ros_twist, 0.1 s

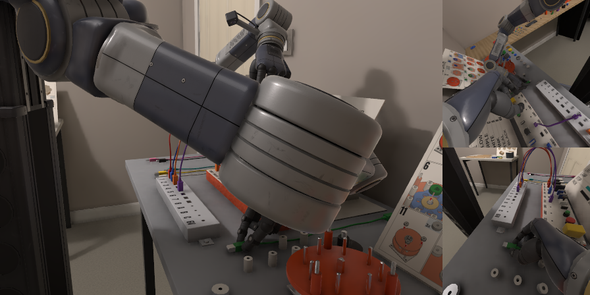R 308 -91 15, -57 -13 -81, -21 98 -1, 2, tips 15 34 124, 16 58 125, 6 44 70, -10 40 62, -21 39 56. L 349 81 246, -31 -1 -95, -6 100 0, 11, tips 15 -28 124, 15 -66 125, 7 -43 74, -10 -40 66, -22 -39 60. Base. Camera 210 -639 316, 10 97 -22, 100 -10 0

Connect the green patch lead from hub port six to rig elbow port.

right_twist: {linear: {x: -0.001, y: 0.001, z: 0.015}, angular: {x: 0.00, y: 0.00, z: 0.00}}
right_gripper: {position: 0.000}
right_thumb: {thumb_x: 0.000, thumb_y: 0.019, thumb_z: -0.010}
right_index: {index_x: 0.000, index_y: -0.011, index_z: -0.010}
right_middle: {middle_x: 0.000, middle_y: 0.001, middle_z: -0.016}
right_ring: {ring_x: 0.001, ring_y: -0.001, ring_z: -0.015}
right_little: {little_x: -0.006, little_y: -0.010, little_z: -0.008}
left_twist: {linear: {x: 0.000, y: 0.000, z: 0.000}, angular: {x: 0.00, y: 0.00, z: 0.00}}
left_gripper: {position: 0.012}
left_thumb: {thumb_x: 0.000, thumb_y: 0.000, thumb_z: 0.000}
left_index: {index_x: 0.000, index_y: 0.000, index_z: 0.000}
left_middle: {middle_x: 0.000, middle_y: 0.000, middle_z: 0.000}
left_ring: {ring_x: 0.000, ring_y: 0.000, ring_z: 0.000}
left_little: {little_x: 0.000, little_y: 0.000, little_z: 0.000}
cmd_vel: {linear: {x: 0.000, y: 0.000}, angular: {z: 0.00}}
